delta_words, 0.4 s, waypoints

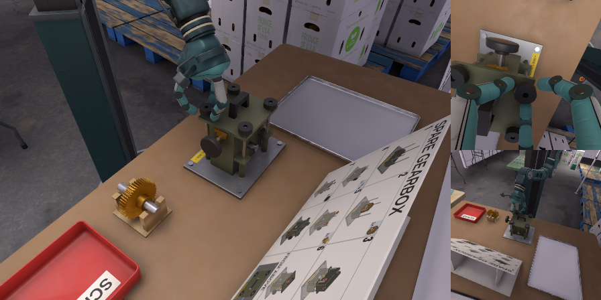R -38 406 538, 0 100 0, -62 0 79, 38, tips 0 -28 153, 24 14 152, -23 14 152. Base. Camera 571, 1 70 71, 100 -1 0

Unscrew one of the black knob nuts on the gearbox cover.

R right 0 tipaway 0 close 11t500505500i494497500m505497500 B500500500
